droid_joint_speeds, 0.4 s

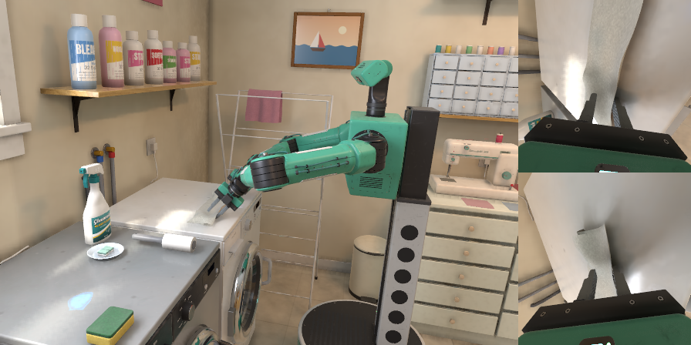R joints 71 18 -88 98 -149 80 168, 659 12 27, 66 4 -75, -75 -9 -66, 30. L joints 86 47 -108 113 36 -66 -2, 642 219 27, 65 6 -76, -76 -4 -65, 30. Torso joints 618. Camera 148 1584 603, 22 -94 -27, -97 -24 4

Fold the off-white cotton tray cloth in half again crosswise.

[-0.01, 0.01, 0.01, 0.06, -0.01, 0.05, 0.02, 0.72, 0.00, 0.02, 0.01, 0.05, 0.00, -0.04, 0.01, 0.73, 0.000]
